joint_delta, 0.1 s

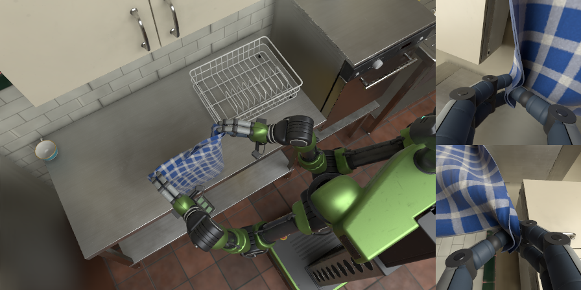R joints -62 47 114 -15 -107 -4, 443 352 1381, 63 78 7, -15 3 99, 0, tips 0 -4 145, 12 6 147, -12 3 147. L joints 71 26 135 59 -109 -4, 423 597 1319, 95 25 20, 25 -17 -95, 0, tips 0 9 145, 12 -4 147, -12 -4 146. Torso joints 608. Camera 12 596 2360, 36 -19 -91, -51 -86 -3

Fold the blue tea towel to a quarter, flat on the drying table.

R447449547480484596500t500522488i500482491m500483491 L537486530466515438500t500478488i500518491m500516492
